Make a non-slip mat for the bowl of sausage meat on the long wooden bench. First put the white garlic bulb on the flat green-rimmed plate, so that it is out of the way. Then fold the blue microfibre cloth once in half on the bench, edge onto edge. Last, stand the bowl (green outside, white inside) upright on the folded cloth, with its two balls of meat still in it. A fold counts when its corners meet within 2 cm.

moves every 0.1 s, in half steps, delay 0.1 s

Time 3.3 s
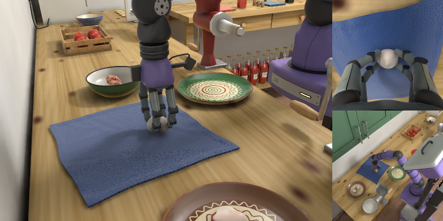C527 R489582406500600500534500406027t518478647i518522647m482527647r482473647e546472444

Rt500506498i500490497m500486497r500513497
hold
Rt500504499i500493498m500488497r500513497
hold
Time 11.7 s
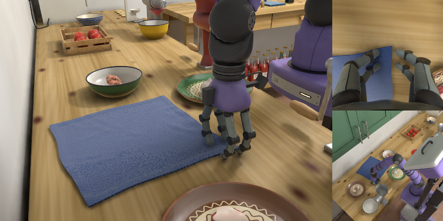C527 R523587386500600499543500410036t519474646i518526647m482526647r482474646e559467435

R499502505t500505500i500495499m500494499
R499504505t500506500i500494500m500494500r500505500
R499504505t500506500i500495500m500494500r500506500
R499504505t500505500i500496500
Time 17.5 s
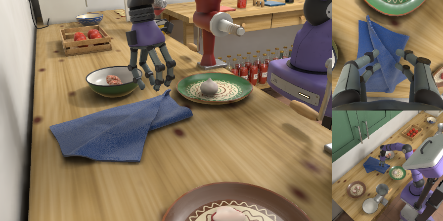C527 R486569425511599489578484440036t519474646i518526646m482526646r482474646e544468467

R483504402505450513500
R478506404507450512500
R476508405507450512500
R480516412507452512500
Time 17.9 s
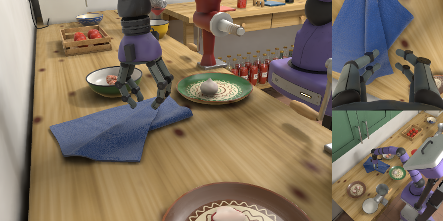C527 R481571403505600497596494474036t519474646i518526647m482526646r482474646e539477453

R485526426506458510500
R488538438502476508500
R492546449499492503500
R497542467
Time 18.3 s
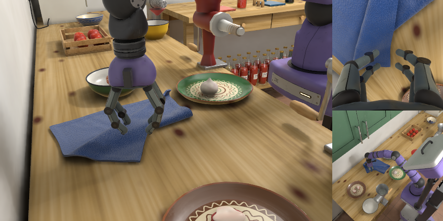C527 R478579390501600500600499493036t519474646i518526647m482526646r482474646e535487442

R496536481
R497520490
hold
hold
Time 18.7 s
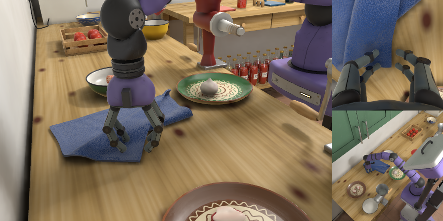C527 R478584387500600500600500493036t519474646i518526647m482526646r482474646e534491440

hold
hold
R502498503
R502498503
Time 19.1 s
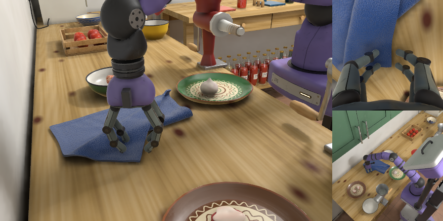C527 R478584387500600500600500493036t519474646i518526647m482526646r482474646e534490440

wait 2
R500500500
R500508500
R499516498501500502500
R498518497
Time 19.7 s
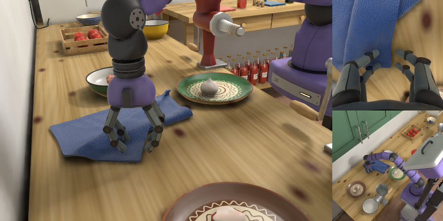C527 R478585387500600500600500493036t519474646i518526647m482526646r482474646e534491440

R497514495
hold
Rt500502500i500497500m500498500r500502500
R500502500t500504500i500495500m500495500r500504500
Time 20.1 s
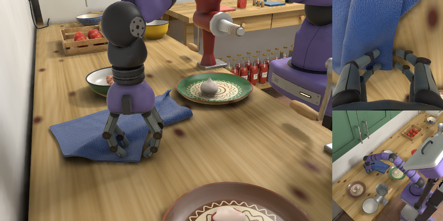C527 R477587386499600500600501493035t519475646i518526647m482526646r482475646e533492439

R497504499
R496504500t500504500i500495500m500495500
R496504500t500504501i500495500m500495500r500503501
R496504500i500495500r500503501
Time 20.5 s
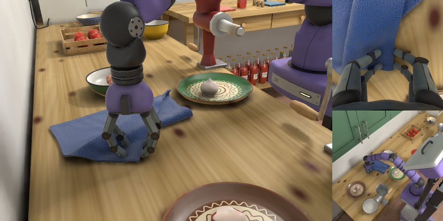C527 R476587387499600500600501493025t519479646i518521647m482521646r482479646e533493439

R496504500t500504500i500495500m500495500r500503501
R496504500t500505500i500495500m500495500r500504501
R496506500t500505500i500495500m500495500r500504500
R496506500i500495500m500495500r500504500
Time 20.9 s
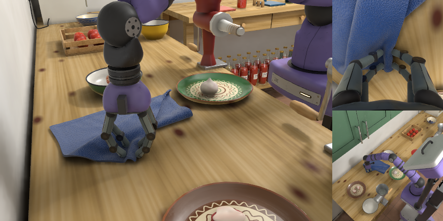C527 R475587387499600500600501493014t519485646i518515647m482515647r482484646e532494439

R496506500t500504500i500495500m500495500r500504500
R496504500t500504500i500495500m500495500r500503501
R496504500t500504501i500494500m500494500r500503501
R497506499t500504500i500493499m500492499r500504501
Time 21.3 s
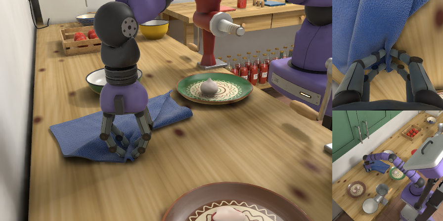C527 R474587387499600500600501493007t519489646i518513648m482514648r482488646e532495439

Rt500505500i500492498m500491498r500505500
Rt500506500i500492499m500495498r500505500
Rt500501500i500492499r500501500
Rt500505497i500490496m500488495r500507497
Rt500512494i500481491m500477491r500516493
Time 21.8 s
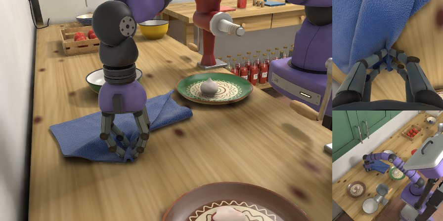C527 R473586387499600500600501493002t519491647i518510649m482514649r482490647e532496439

R498496501t500518491i500474485m500470486r500525488
R496478505497506499500t500519491i500472485m500470485r500525488
R489460509495514499500
R481434515489522497500i500473485
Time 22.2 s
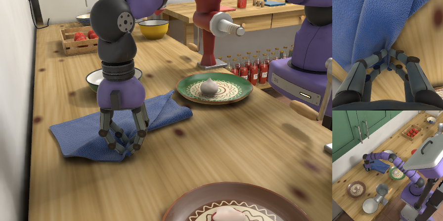C527 R472582387500600498599500488001t519492647i518509648m482510648r482492646e532494440

R472418523487528498500
R462418531486536496500
R455432535484542496500
R447448540481544495500
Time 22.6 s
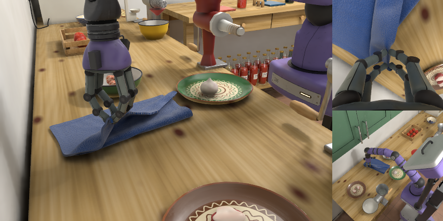C527 R464566393500599488593495463001t518492647i518509648m482510648r482492646e532489447

R443460546479544496500
R438486549479546496500
R435508548480546498500
R434532549482546497500
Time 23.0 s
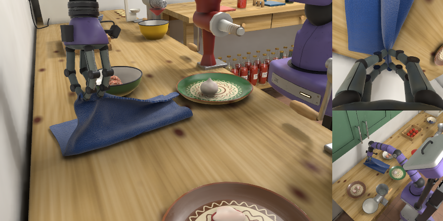C527 R451562403496596473574484435000t518493647i518509648m482510648r482492646e527492456

R437546547482544497500
R448550539485532497500
R461544532490520499500
R470542524497510499500
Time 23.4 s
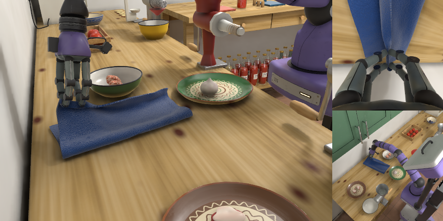C527 R439572412491593464556475421000t518493647i518509648m482510648r482493646e522501462

R472542520
R477540516
R482532513
R489518509
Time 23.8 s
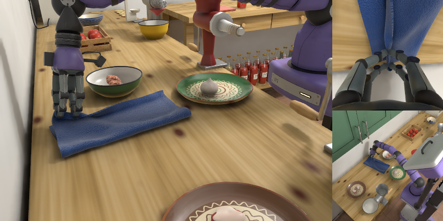C527 R434580416491593464555475420000t518493647i518509648m482510648r482493646e519512462

hold
hold
hold
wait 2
R499498498
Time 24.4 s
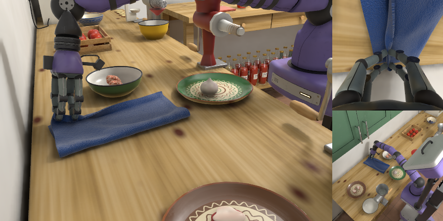C527 R433581416491593464555475420000t518493647i518509648m482510648r482493646e518513462

hold
hold
R500500500
hold
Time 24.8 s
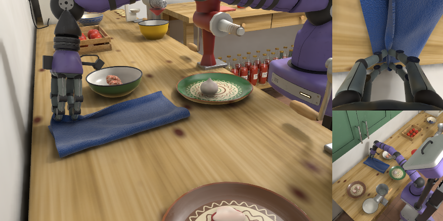C527 R433581416491593464555475420000t518493647i518509648m482510648r482493646e518514461

Rt501517491m500474486r500523488
R500498500t501509495i500483491m500483491r500513493
R500496500t501493499i500502497m500502497r500496499
Rt501482500i500515499m500515499r500483501
R500496500t500481500i500518499m500517499r500481501
